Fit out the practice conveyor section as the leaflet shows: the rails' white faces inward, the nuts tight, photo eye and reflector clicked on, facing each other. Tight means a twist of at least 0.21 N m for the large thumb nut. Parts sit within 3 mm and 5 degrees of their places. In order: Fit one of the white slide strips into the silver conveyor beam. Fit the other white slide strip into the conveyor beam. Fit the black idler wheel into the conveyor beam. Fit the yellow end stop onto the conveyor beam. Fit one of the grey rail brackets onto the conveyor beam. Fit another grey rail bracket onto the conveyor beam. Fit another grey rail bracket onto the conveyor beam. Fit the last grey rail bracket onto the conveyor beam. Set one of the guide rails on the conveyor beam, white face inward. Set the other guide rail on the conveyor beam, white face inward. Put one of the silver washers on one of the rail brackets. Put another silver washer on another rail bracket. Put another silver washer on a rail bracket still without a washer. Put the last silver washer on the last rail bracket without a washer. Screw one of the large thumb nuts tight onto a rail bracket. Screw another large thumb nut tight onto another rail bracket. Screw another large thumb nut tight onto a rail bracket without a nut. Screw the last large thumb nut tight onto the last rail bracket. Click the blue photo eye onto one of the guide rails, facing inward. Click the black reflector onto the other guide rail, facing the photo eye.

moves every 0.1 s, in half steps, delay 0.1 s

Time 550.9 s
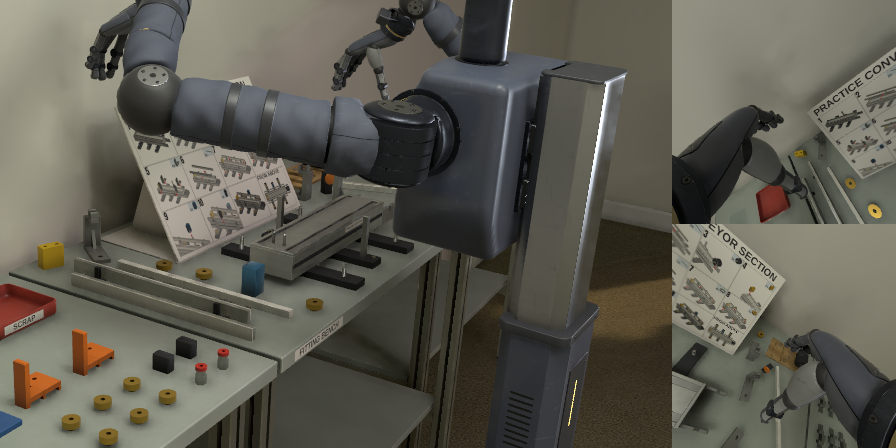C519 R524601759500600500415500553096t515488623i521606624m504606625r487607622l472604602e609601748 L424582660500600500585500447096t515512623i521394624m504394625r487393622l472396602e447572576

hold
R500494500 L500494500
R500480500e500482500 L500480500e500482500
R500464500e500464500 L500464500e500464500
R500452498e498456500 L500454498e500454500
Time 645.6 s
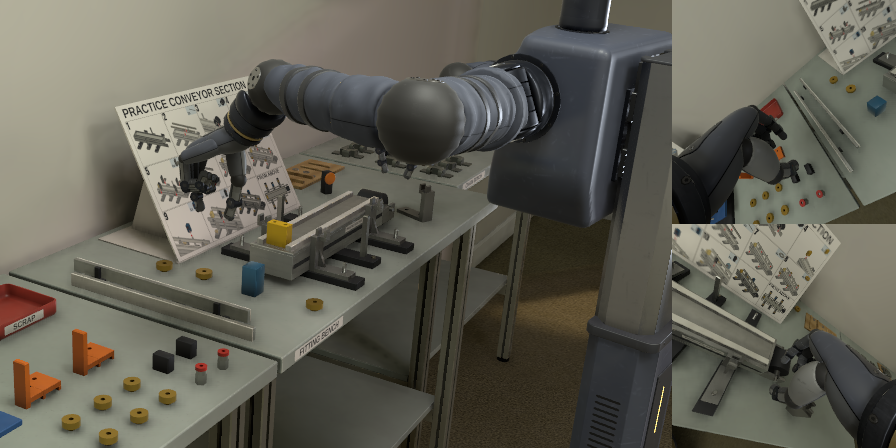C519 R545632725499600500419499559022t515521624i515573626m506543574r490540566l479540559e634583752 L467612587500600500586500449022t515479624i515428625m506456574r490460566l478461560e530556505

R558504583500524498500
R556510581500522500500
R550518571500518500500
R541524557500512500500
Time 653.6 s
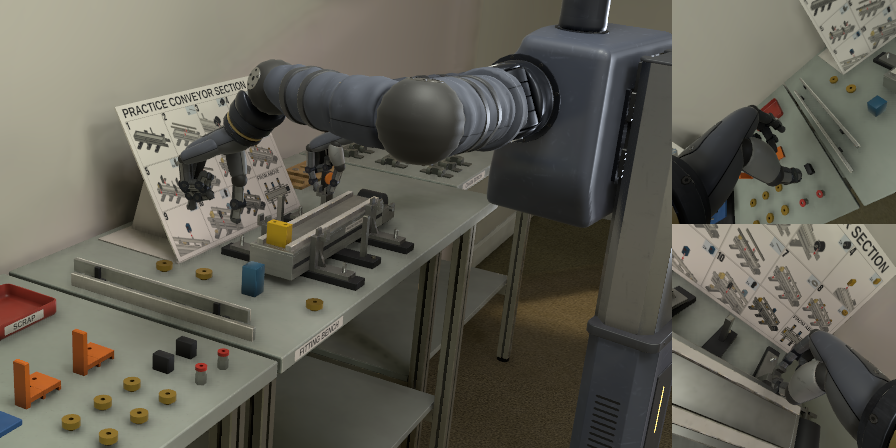C519 R507644723500600499412501547009t515529624i515561626m507545563r490543556l478542551e603590746 L467612586500600500586500449044t514491626i516412627m505452598r490460566l478461560e530556505

Lt500507499m502473502
Li502496499m502488499
hold
hold
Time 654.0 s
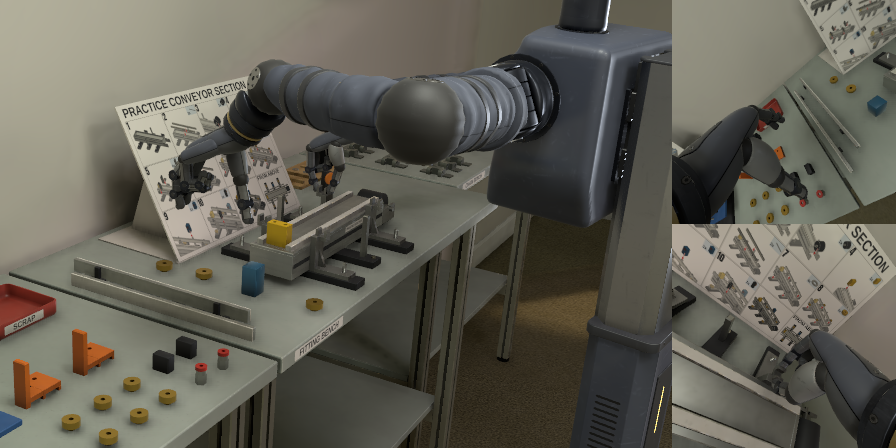C519 R507644723500600499412501547009t515529624i515561626m507545563r490543556l478542551e603590746 L467612586500600500586500449096t515512623i524395624m506397625r490460566l478461560e530556505

Rt500508498i501493498 L492514510500512500500
Rt500499500i500499500 L482530522500524500500
Rt500498500i500501500 L473544531500540500500
Rt500497500i500502500 L467550535500554500500
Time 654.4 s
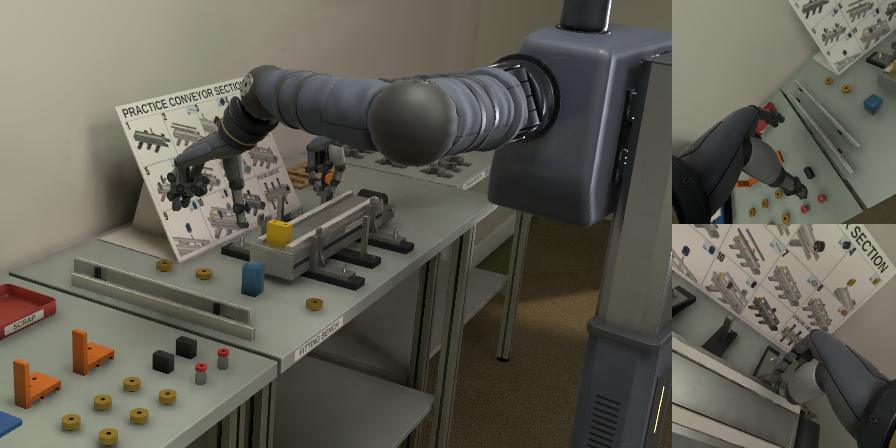C519 R508644723500600499412501547009t515529624i515561626m507545563r490543556l478542551e603590746 L466614588500600500583500444096t515512623i524394624m507394625r490460566l478461560e527557506

Rt500497500i500503500 L467550537500562500500
R500500500t500493500i499510499m500500502r500499502l500499501 L469548535502564500500
Rt500495500i500509499m500500504r500497503l500499503 L471546533502566502500
R500496500m500499504r500499505l500499503 L471544531500568502500t500492501i500508501m500505500
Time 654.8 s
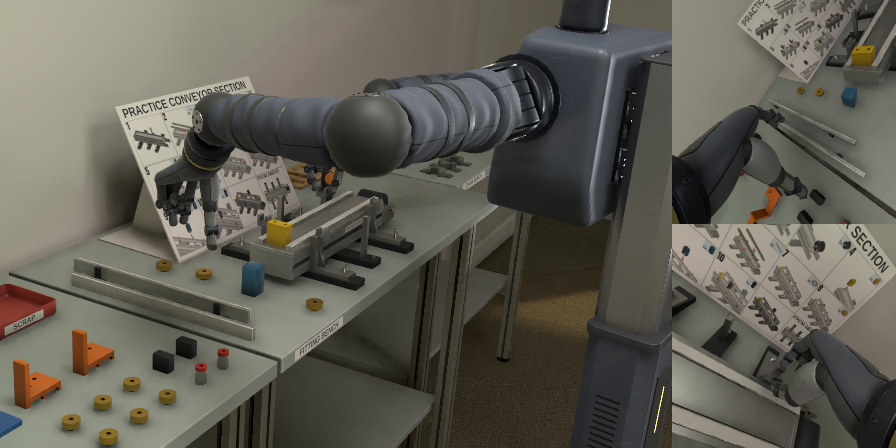C519 R507644723500600499412501547016t515524624i515566626m507545563r490543556l478541551e603590745 L459626597501600500549499413096t515512623i524394624m507394625r490460566l478461560e515563512

R500478500i500502500m500498508r500499503l501498506 L471544531500568502500t500484501i500516501m500513500
R504458502m500499507r500500502l500500503 L471546533500566502500t500485501m500513501
R530446513r500501504l500501503 L469550535500566502500t500488500i500512500m500513500
R559442525m500501503r500500504l500500502 L469554535500564500500t500487500i500512500m500512500e440550583
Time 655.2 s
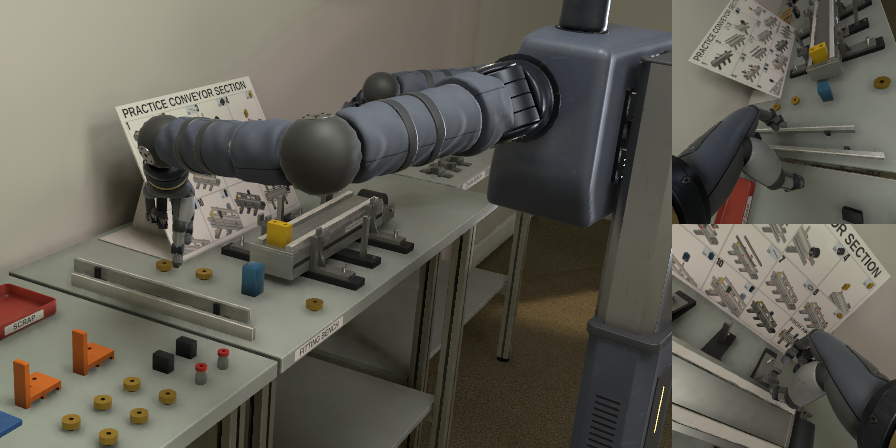C519 R508639723500600499412501547022t515521624i515573625m507543571r490541561l478539557e603588746 L452636604500600500501500400076t515498624i524409625m507405625r490460566l478461560e502573523

R585448536r500500503l501500502 L471558535500558502500t500486500i500513500m500512500e446544587
R599460542 L473556533500546502500t500487500i500512500m500512500
R605468544r500499501l501499501 L484550522500530502500t500490500i500512500m500512500
R607472544 L490540510500514502500t500491500i500512500m500512500
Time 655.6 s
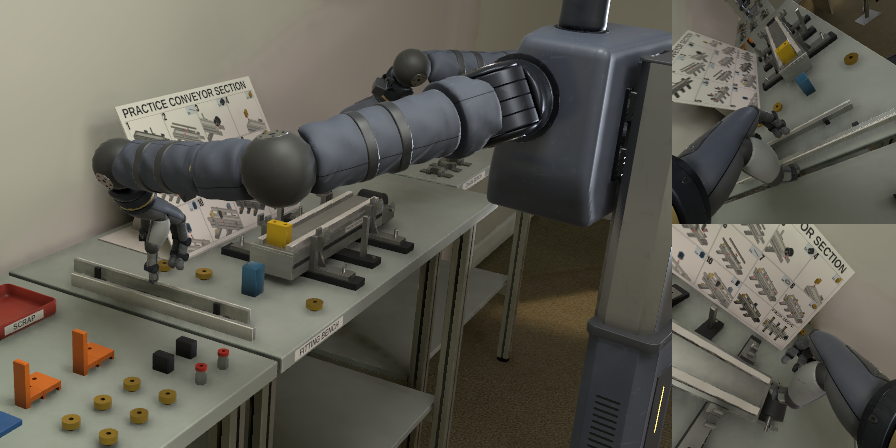C519 R521629728500600499412500547022t515521624i515573625m507544574r490541564l478540559e620582751 L446647610501600500463501407050t515485624i524421625m507418625r490460566l478461560e491583542

R607474542r500499501 L496524502t500491500i500505500m500511500
R605474542r500500501 Lt500497500i500504500m500505500
R605474544 Lt500497500m500504500
R607476544 Lt500498499i500503499m500502499r500500499l500500499
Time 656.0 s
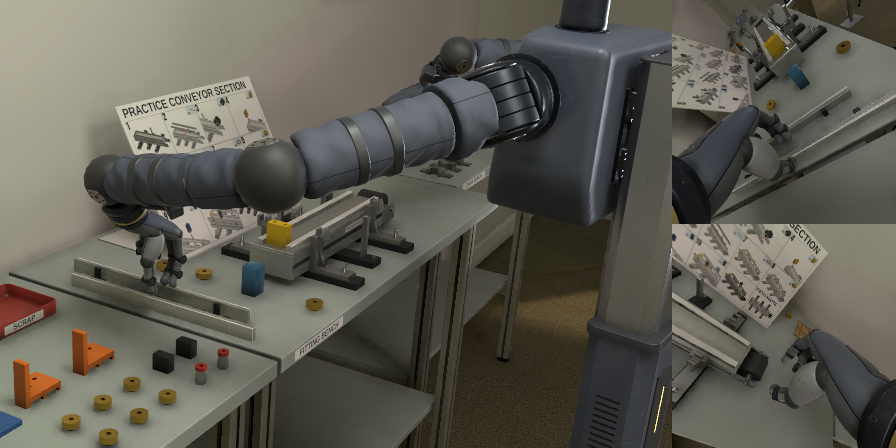C519 R547622739500600499412500547022t515521624i515573625m507544574r490540566l479539560e647576751 L444654613500600500454500411025t515473624i524433625m507433625r490460566l478461560e489587546

R605476544 Lt500498500i500501500m500502500r499500500l501500500
R605476544 Lt501496499i500503499m500502499r500500499l500500499
R603476544 Lt501491498i499504499m499504499r500500497l500500498
R601476542502500500500e592468432 Lt500501500i500499500m500499500r500500501l500501500
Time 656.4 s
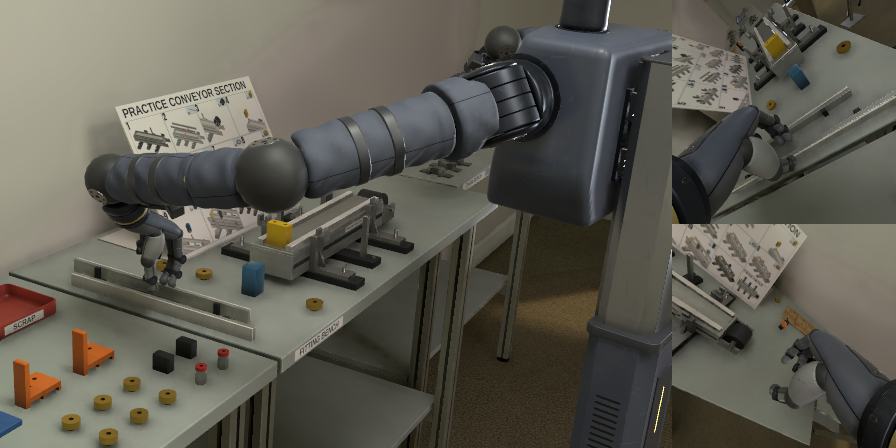C519 R570617749500600499412500547022t515521624i515573625m507544574r490540566l479539560e672567741 L444654613500600500454500411021t515471624i524436625m507435625r490460566l479461559e489586546

R589478538e573478436 Lm500498501r500500501l501500501
R575482532e555486445 Lt499505501
R557488525
R540492517
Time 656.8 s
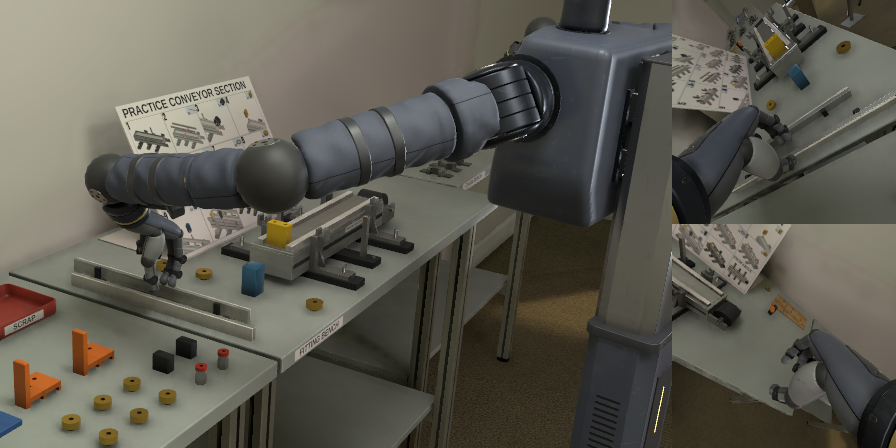C519 R590613757500600500412499547022t515521624i515573625m507544574r490540566l479539560e689562727 L444654613500600500454500411021t515471624i524435625m506435625r490460566l479461560e489587546

R520496508
hold
hold
hold
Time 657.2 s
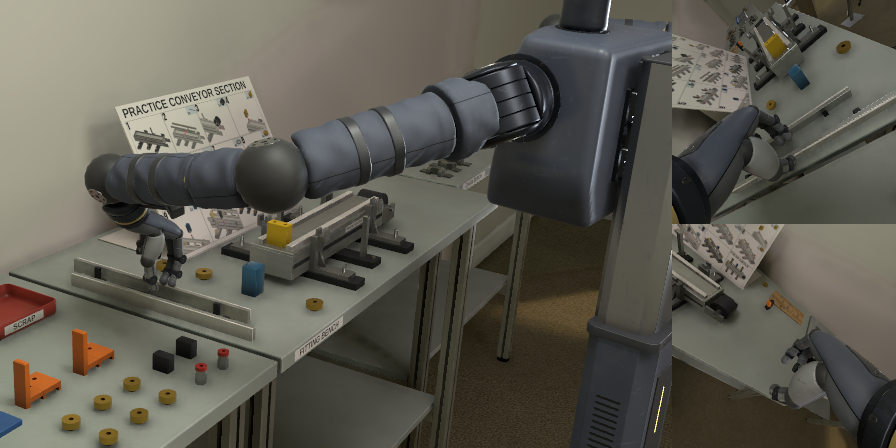C519 R595611759500600500412500547022t515521624i515573625m507544574r490540566l479539560e693561723 L444654613500600500454500411022t515472624i524435625m506434625r490460566l479461560e489586546

hold
hold
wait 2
L498516502498502500500
L496532502
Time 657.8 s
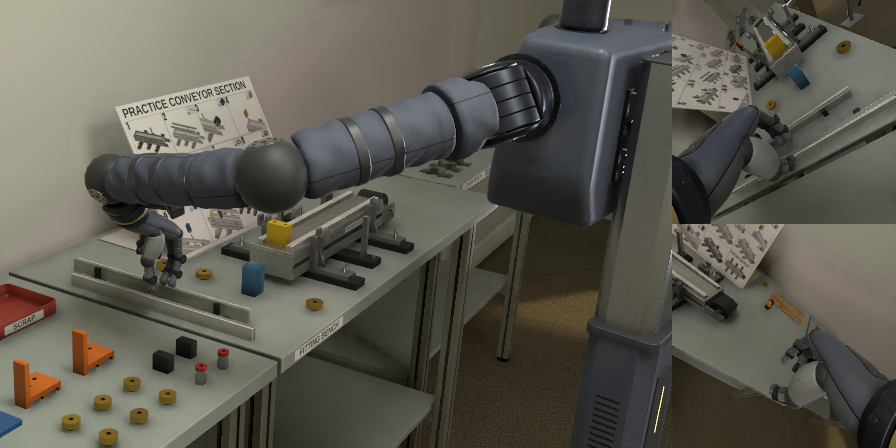C519 R595611760500600500412500547022t515521624i515573625m507544574r490540566l479539560e693561723 L444654613500600500454500411022t515472624i524435625m506434625r490460566l479461560e489586546

L498534500500502498500
L498528500500502500500
L500518500
L500508500t500497500i500503500m500504500
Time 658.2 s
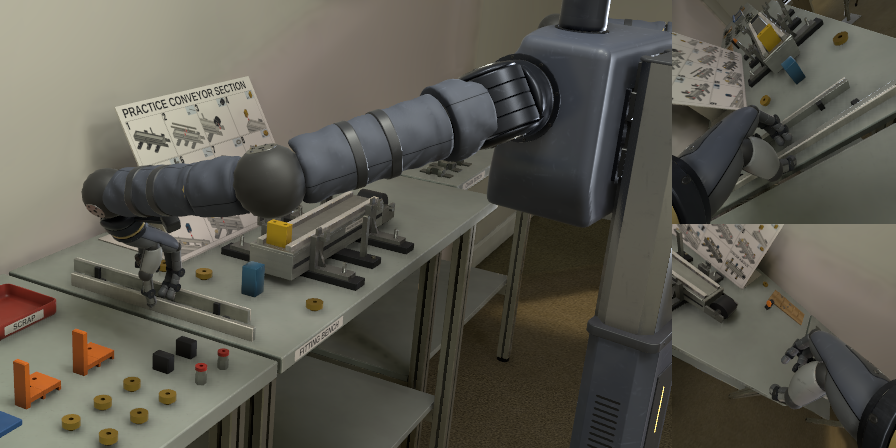C519 R595612760500600500412500547022t515521624i515573625m507544574r490540566l479539560e692561723 L444661613500600500453500412022t515472624i524435625m506434625r490460566l479461560e489590549

L500504500t500496500i500504500m500505500
L500506500m500505500
Lt500497500i500504500m500505500
Lt500497500i500504500m500505500
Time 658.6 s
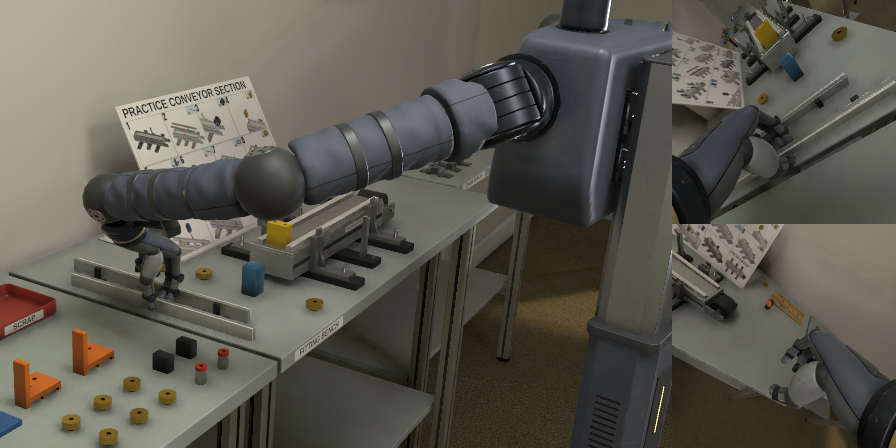C519 R595611759500600500412500547022t515521624i515573625m507544574r490540566l479539560e692561723 L444662613500600499452499412015t515468624i524438625m506439625r490460566l479461560e489590550

Lt500497500i500504500m500505500
Lt500497500i500504500m500506499
Lt500496500i500504500m500500499
Lt500501500i500505500
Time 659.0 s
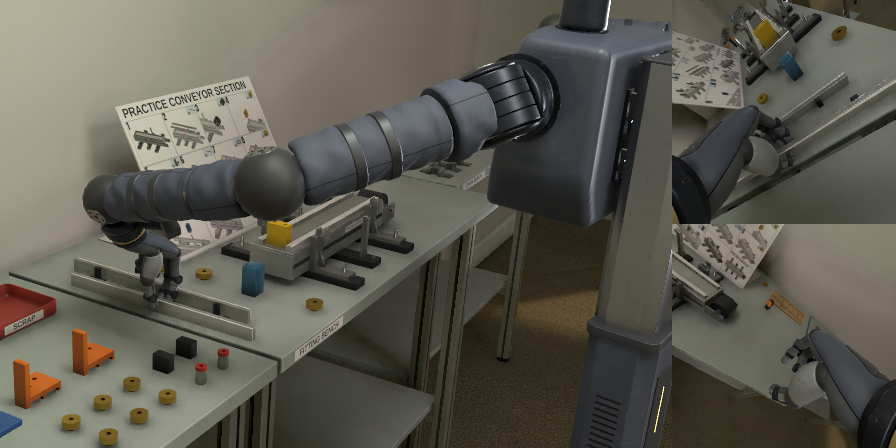C519 R595611760500600500412500547022t515521624i515573625m507544574r490540566l479539560e692561723 L444662613500600499452499412008t515466624i524442625m507443626r490460566l479461560e489590550

Lt500497499i500501500m500503499
Lt501490497i499504498m499507498r500500498l500500498
Lt502483495i498506497m499509497r500500497
Lt502482494i498507497m499509496l501500497
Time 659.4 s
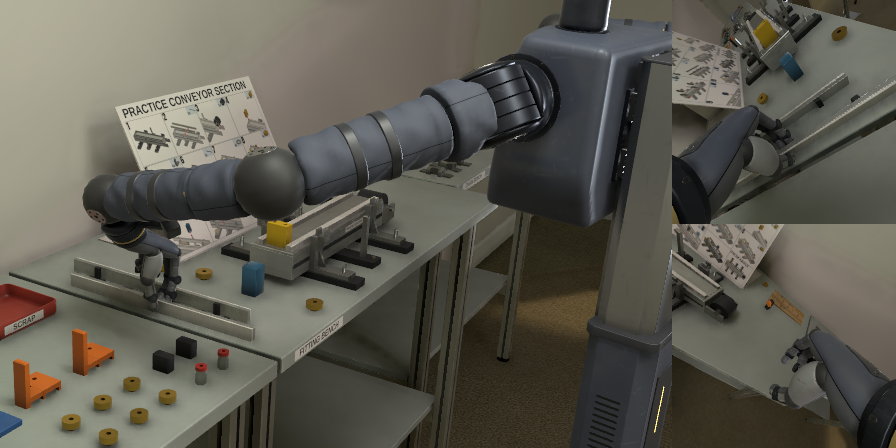C519 R595611760500600500412500547022t515521624i515573625m507544574r490540566l479539560e692561723 L444662613500600499452499412007t515466624i524444626m507444625r490460566l479461559e489590550

L500498500i498507497r500500497
L500484500r500500497l501500497
L500464502
L504436506500498500500i499508497r500500497l500500498
